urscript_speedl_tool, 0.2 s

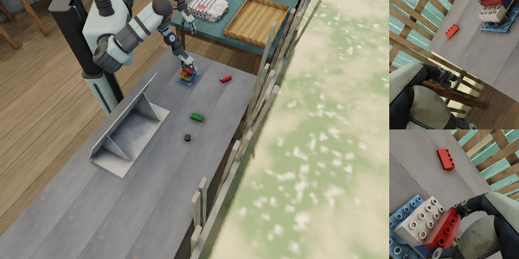R -28 880 941, 0 100 0, 88 0 -47, 60, tips 13 5 105, 20 79 107, 5 76 105, -8 36 47. L -34 820 1217, 0 100 0, -74 0 67, 78, tips 13 6 104, 20 -84 106, 5 -85 105, -8 -34 55. Base. Camera 945, 1 86 52, 100 -1 0

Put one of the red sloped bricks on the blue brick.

speedl(in_tool([0.000, 0.000, -0.005, 0.00, 0.00, 0.00]), a=5) # right
rq_move(103) # right
set_thumb([0.000, -0.032, 0.000]) # right
set_index([-0.002, 0.012, -0.003]) # right
set_middle([-0.002, 0.016, 0.000]) # right
set_ring([0.000, 0.000, 0.000]) # right
speedl(in_tool([0.000, 0.000, 0.000, 0.00, 0.00, 0.00]), a=5) # left
rq_move(5) # left
set_thumb([0.000, 0.000, 0.000]) # left
set_index([0.000, 0.000, 0.000]) # left
set_middle([0.000, 0.000, 0.000]) # left
set_ring([0.000, 0.000, 0.000]) # left
set_base([0.000, 0.000, 0.00])
